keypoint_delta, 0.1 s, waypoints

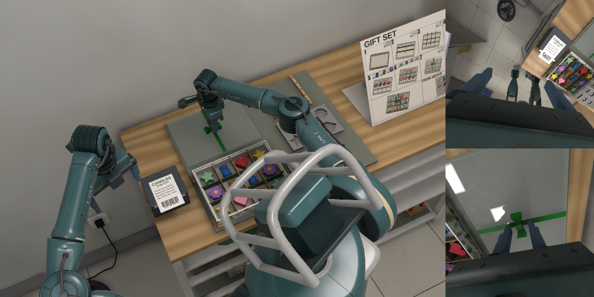R -121 1234 982, 0 100 0, -40 0 92, 34. L -323 958 569, 0 100 0, 72 0 70, 110. Base. Camera 2147, -6 81 58, 100 7 0

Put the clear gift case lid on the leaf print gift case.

R500511500490500524511500477 B500500500
